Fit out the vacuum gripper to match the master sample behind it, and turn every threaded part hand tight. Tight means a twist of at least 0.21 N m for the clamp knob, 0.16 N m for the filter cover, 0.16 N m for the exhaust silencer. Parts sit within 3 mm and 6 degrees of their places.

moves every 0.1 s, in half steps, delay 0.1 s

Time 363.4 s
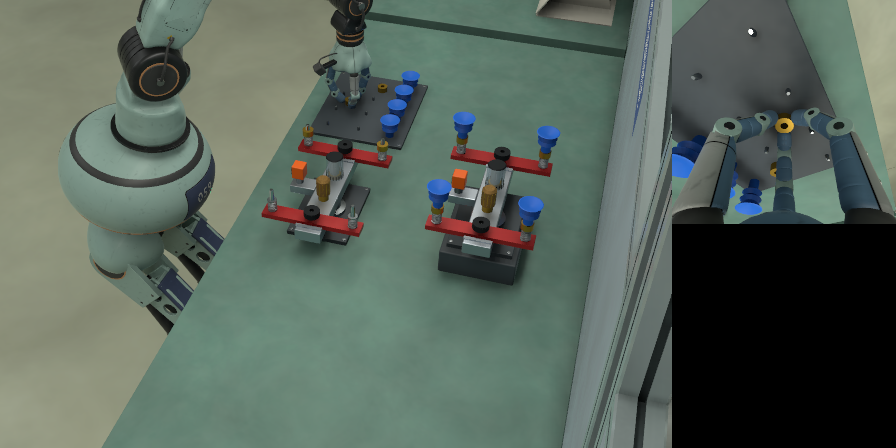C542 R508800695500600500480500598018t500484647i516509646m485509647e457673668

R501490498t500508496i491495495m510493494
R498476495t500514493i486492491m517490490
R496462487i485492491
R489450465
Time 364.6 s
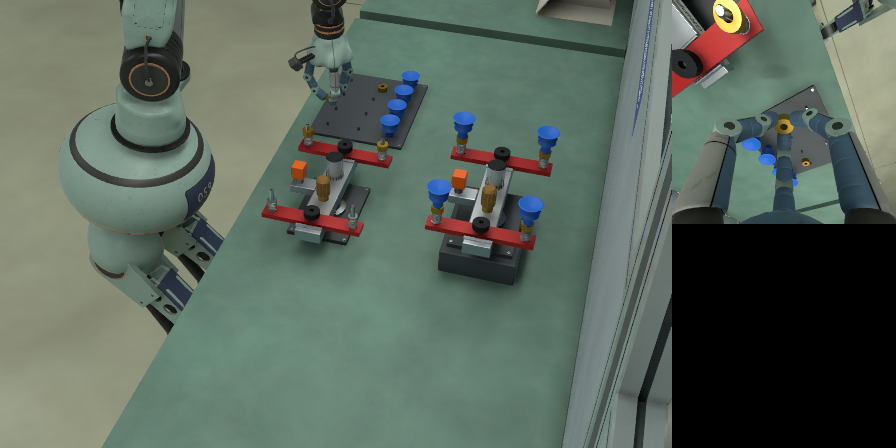C542 R497774657500600501480499598015t500485646i514508645m486508646e428661654

R462468392
R460470391
R462472392
R461474389
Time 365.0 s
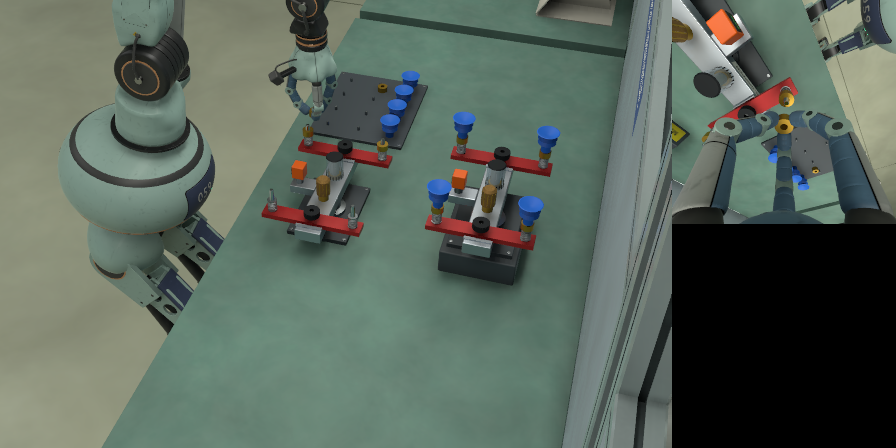C542 R488767634501600501480499598015t500485646i514508645m486509646e418659655

R462480392
R461484389
R461488389
R459494393
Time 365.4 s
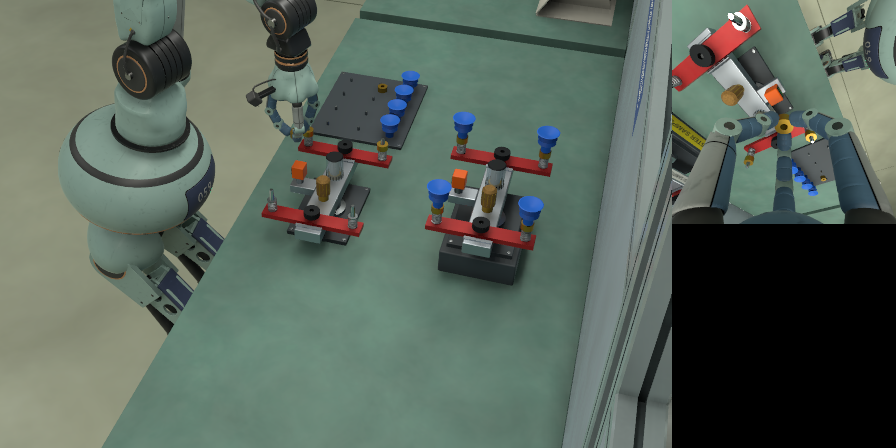C542 R479762607500600501480499598015t500485646i514508645m486509646e420659656

R458502395
R463514411
R471524431i487494493m516489490
R484528458
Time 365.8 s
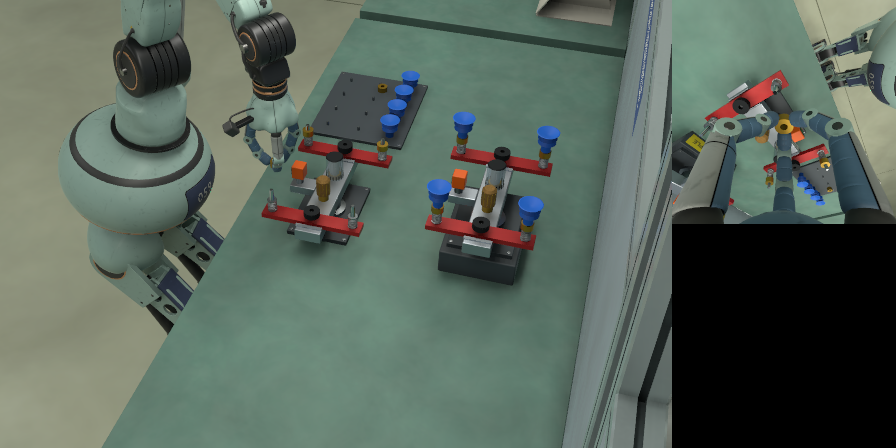C542 R471764588500600501480499598015t500485646i514508645m486509646e427661650

R492526480
R497518494
R499510497
R500504500
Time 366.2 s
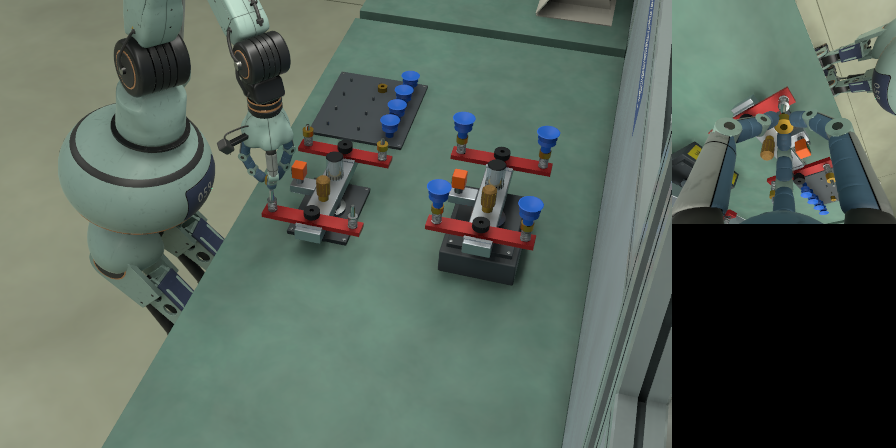C542 R470769585500600500480500598015t500485646i514508645m486508646e429662647

R500502500
hold
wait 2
R501504498
R499510497
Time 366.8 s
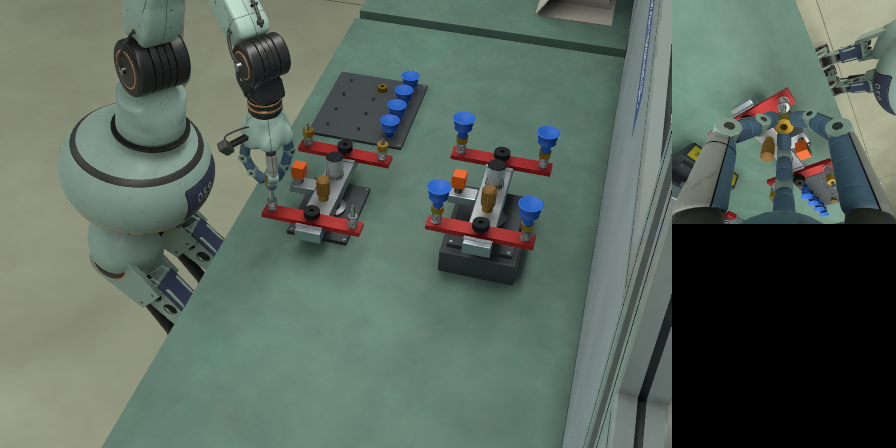C542 R470769585500600500480500598015t500485646i514508645m486508646e429662647

R499512497
R501512498
R500512500
R500512500
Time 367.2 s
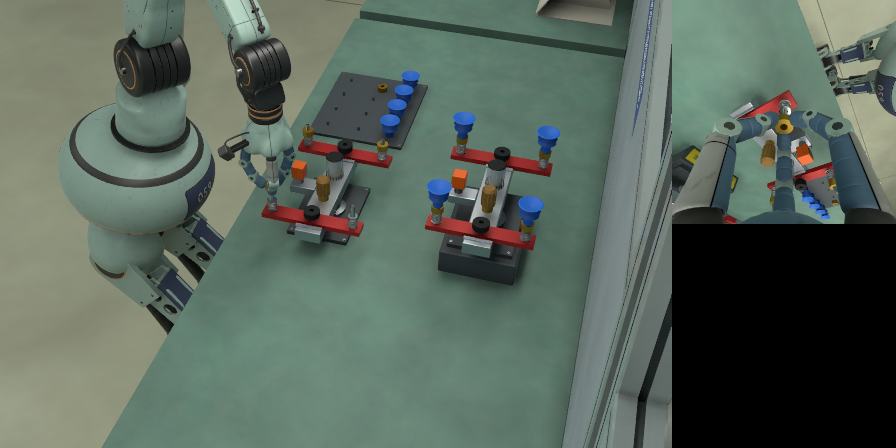C542 R470772584500600500480500598015t500485646i514508645m486508646e430662645

R500508500
hold
hold
R500506500i487495494m516489490
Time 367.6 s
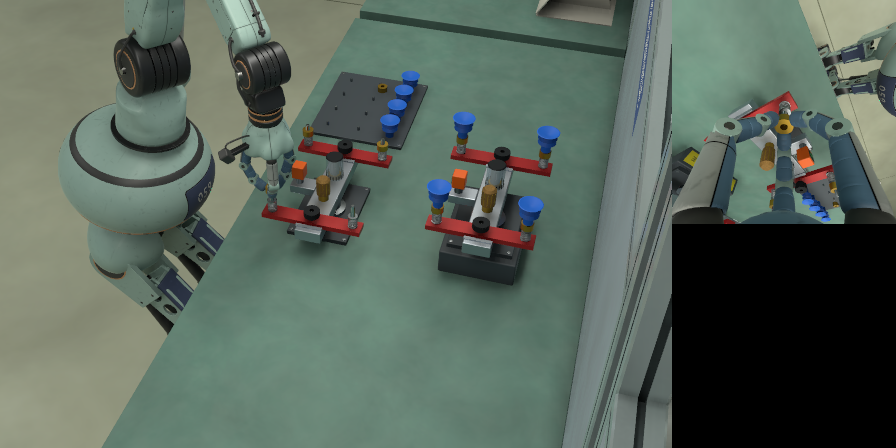C542 R470773584500600500480500598015t500485646i514508645m486508646e430662645

R500512500
R500514500
R500514500
R500514500
